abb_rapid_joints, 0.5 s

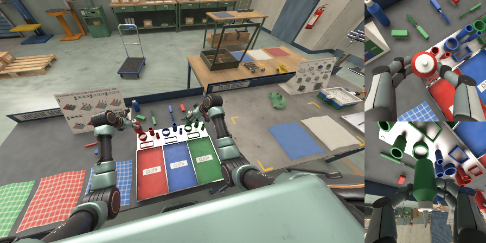R joints 21 2 90 21 -85 -125, 621 -177 187, 42 33 -85, -62 79 0, 41, tips 0 -31 145, 12 27 146, -12 27 146. L joints 21 1 92 19 -85 57, 619 170 188, 43 -30 -85, -58 -82 0, 40, tips 0 27 145, 12 -31 146, -12 -29 146. Torso joints 879. Base. Head -12 52. Camera 129 -17 793, 60 -13 -79, -21 -98 0
T_ROB_R: MoveAbsJ [21.3,2.3,90.1,21.4,-85.2,-125.2], vmax, fine, tool0;
T_ROB_R: g_MoveTo 40.6;
T_ROB_R: Set_thumb [0.0,-30.7,145.0];
T_ROB_R: Set_index [11.5,26.8,146.5];
T_ROB_R: Set_middle [-11.5,27.1,146.5];
T_ROB_L: MoveAbsJ [20.5,0.8,91.5,18.6,-85.0,57.4], vmax, fine, tool0;
T_ROB_L: g_MoveTo 40.3;
T_ROB_L: Set_thumb [0.0,27.4,144.9];
T_ROB_L: Set_index [11.5,-30.6,146.2];
T_ROB_L: Set_middle [-11.5,-29.4,146.3];
Set_torso [878.7];
Set_base [0.0,0.0,0.0];
Set_head [-12.1,51.9];

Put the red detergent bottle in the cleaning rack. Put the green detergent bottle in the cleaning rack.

T_ROB_R: MoveAbsJ [23.5,2.3,79.4,21.9,-77.3,-128.5], vmax, fine, tool0;
T_ROB_R: g_MoveTo 26.0;
T_ROB_R: Set_thumb [0.0,-18.4,142.1];
T_ROB_R: Set_index [11.5,17.2,144.3];
T_ROB_R: Set_middle [-11.5,17.3,144.3];
T_ROB_L: MoveAbsJ [21.7,0.6,82.2,18.8,-77.3,54.8], vmax, fine, tool0;
T_ROB_L: g_MoveTo 25.8;
T_ROB_L: Set_thumb [0.0,15.3,141.1];
T_ROB_L: Set_index [11.5,-22.4,144.7];
T_ROB_L: Set_middle [-11.5,-17.9,143.5];
